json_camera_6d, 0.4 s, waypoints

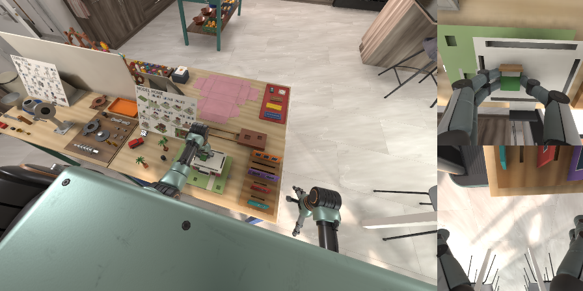R 351 298 718, 0 51 86, 30 -82 49, 126, tips 0 -102 126, 12 101 129, -12 101 130. L -85 58 878, -1 51 86, 95 28 -16, 30, tips 0 25 145, 12 -23 146, -12 -22 146. Base. Camera 888, 0 -51 -86
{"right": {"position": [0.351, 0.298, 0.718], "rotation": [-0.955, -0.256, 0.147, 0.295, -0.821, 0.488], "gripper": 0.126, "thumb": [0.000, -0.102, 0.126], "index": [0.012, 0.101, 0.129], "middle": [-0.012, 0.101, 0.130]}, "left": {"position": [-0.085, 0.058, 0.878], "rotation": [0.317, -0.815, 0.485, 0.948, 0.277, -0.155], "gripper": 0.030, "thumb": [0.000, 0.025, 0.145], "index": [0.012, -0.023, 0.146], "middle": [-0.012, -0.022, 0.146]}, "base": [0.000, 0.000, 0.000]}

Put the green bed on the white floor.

{"right": {"position": [0.352, 0.297, 0.718], "rotation": [-0.955, -0.256, 0.147, 0.295, -0.821, 0.488], "gripper": 0.126, "thumb": [0.000, -0.085, 0.139], "index": [0.012, 0.085, 0.140], "middle": [-0.012, 0.085, 0.140]}, "left": {"position": [-0.084, 0.058, 0.879], "rotation": [0.317, -0.815, 0.485, 0.948, 0.277, -0.156], "gripper": 0.033, "thumb": [0.000, 0.027, 0.145], "index": [0.012, -0.026, 0.146], "middle": [-0.012, -0.025, 0.147]}, "base": [0.000, 0.000, 0.000]}
